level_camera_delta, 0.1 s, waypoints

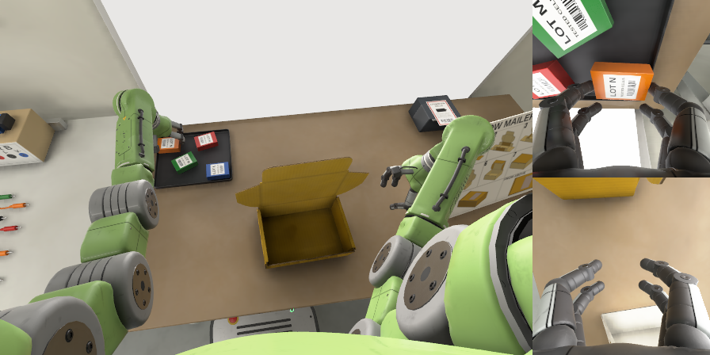R 363 660 321, -17 99 -2, -14 0 99, 53, tips 18 -34 147, 18 35 146, -18 35 146, -18 -35 147. L -345 721 571, -3 94 33, -99 0 -11, 71, tips 18 43 147, 18 -44 147, -18 -38 147, -18 37 147. Base. Camera 1509, 0 87 50, 100 0 0

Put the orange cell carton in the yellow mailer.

R500500499500500501499t500499500i500500500m500500500r500500500 L509470485499500500484t500495500i500507500m500499500r500501500 B500500500
